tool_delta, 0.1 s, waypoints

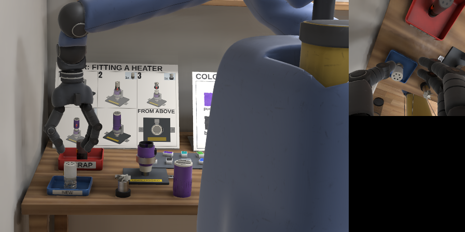R -257 473 1527, 2 100 2, 88 -3 47, 49, tips 0 -37 177, 15 35 178, -15 35 178. Camera 584, 1 24 97, 100 -4 0

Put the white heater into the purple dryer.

R456478501500499505501t500500500i500500500m500501500
